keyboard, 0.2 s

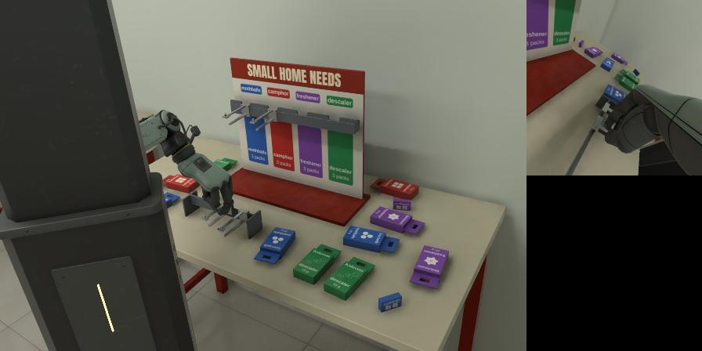R -177 682 1112, 5 100 7, 82 0 -57, 3, tips 20 42 148, 31 64 150, 8 65 149, -13 49 70. Base. Camera 1522, -4 47 88, 100 9 0

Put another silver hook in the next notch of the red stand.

> r5 x3 ring 0 1 -2
